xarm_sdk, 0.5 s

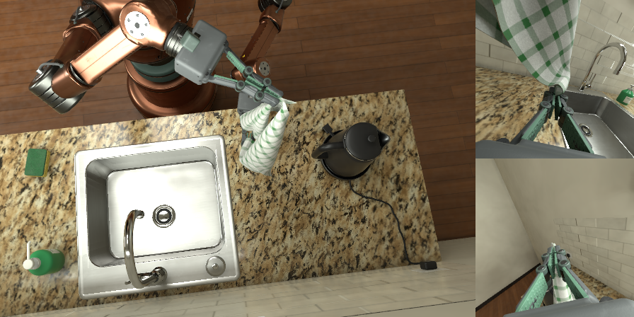R 742 -224 1559, 97 17 -19, 17 -99 0, 2. L 712 -235 1048, 52 -85 -10, -85 -52 3, 2. Camera 852 -467 2238, -12 16 -98, 79 62 0
right.set_servo_cartesian([742.0, -223.7, 1559.3, -179.7, -79.0, 9.5])
right.set_gripper_position(11)
left.set_servo_cartesian([711.6, -235.2, 1047.7, 162.7, -84.0, -41.3])
left.set_gripper_position(10)

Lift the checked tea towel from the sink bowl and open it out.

right.set_servo_cartesian([804.0, -279.5, 1474.6, -179.8, -74.7, 8.3])
right.set_gripper_position(0)
left.set_servo_cartesian([647.9, -154.2, 1118.0, 151.0, -71.6, -33.3])
left.set_gripper_position(0)
